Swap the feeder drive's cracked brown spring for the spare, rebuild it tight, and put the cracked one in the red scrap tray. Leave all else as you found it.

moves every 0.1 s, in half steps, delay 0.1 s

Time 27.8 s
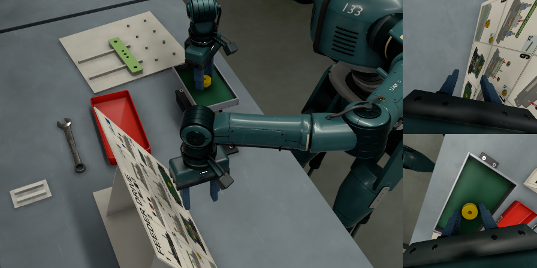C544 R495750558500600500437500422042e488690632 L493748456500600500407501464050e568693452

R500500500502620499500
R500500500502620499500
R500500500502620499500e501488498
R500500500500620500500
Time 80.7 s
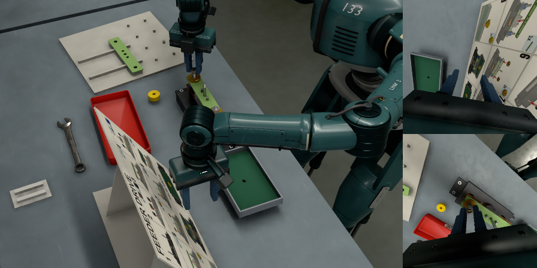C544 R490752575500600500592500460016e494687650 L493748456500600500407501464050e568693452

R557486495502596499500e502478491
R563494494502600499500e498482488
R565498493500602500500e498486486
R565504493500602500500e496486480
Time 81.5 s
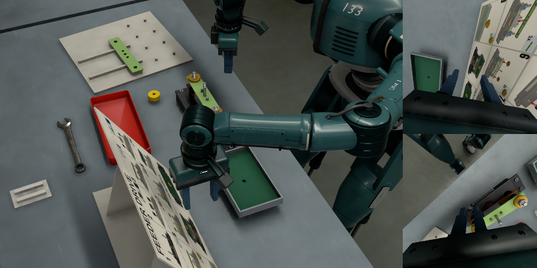C544 R514753573500600501473500404016e492682642 L494748456500600500407500464050e568693452

R512562498500604500500e488526483
R504566501500600500500e490530486
R500570500500582500500
R500574500501560502500
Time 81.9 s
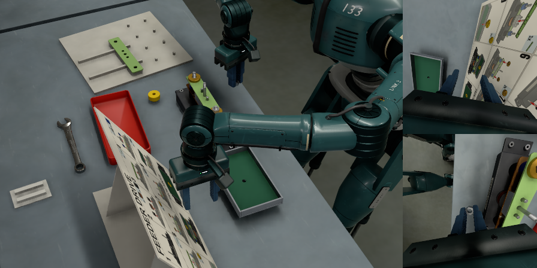C544 R516766572501600500416501445016e489689638 L494748456500600500407501464050e568693452

R500572500501532502500
R500562500
R500546500
R500530500
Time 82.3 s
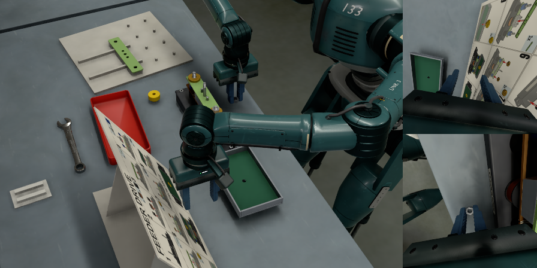C544 R516780572500600501407500463016e488697635 L493748456500600500407500464050e568693452

R500514500
hold
hold
R500504500499500498515
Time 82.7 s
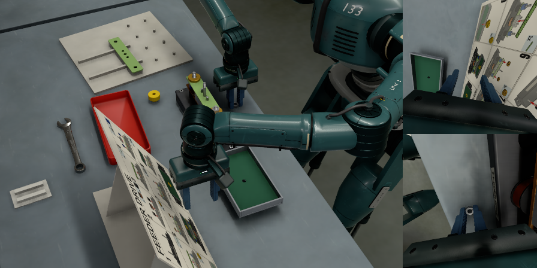C544 R516783572500600500407500463016e488698635 L494748456500600500407500464050e568693452

R500504500499500498514
hold
R496502499
R498498501
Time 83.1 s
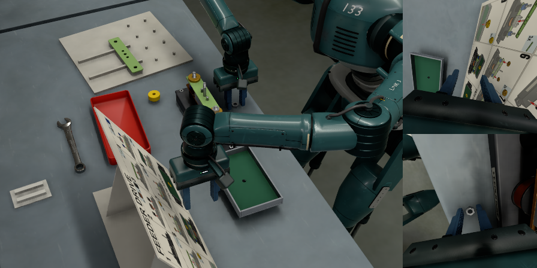C544 R517783572500600500407500463030e488698635 L494748456500600500407500464050e568693452

R498480501
R498454501500504500500e505470509
R499428498500522500500e508456512
R499414498500544500500e510452520
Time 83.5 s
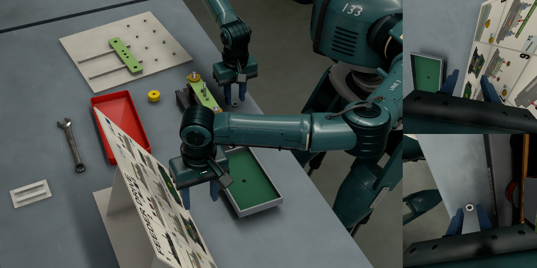C544 R516774572500600500405500469030e488693637 L493748456500600500407500464050e568693452

R499414496500572500500e512456517
R496418493502594499500e510460512
R493422485502606499500e509458502
R489424476502608499500
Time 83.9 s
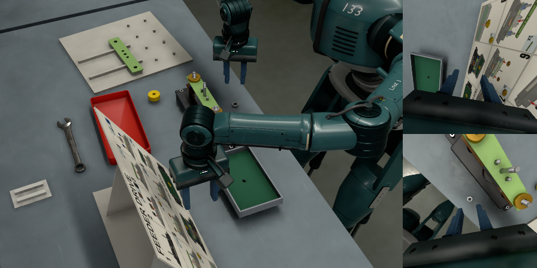C544 R515757571500600499405500531030e491683640 L493748456500600500407501464050e568693452

R485436463502606499500
R480452448502608499500
R472474435502608499500e497468440
R470490428502608501500
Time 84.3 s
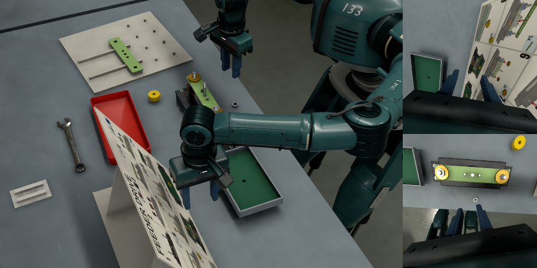C544 R511746561500600500454500589030e491676631 L494748456500600500407500464050e568693452

R469498426501608502500
R469502426500606500500
R471510431500600500500
R474516441500592500500
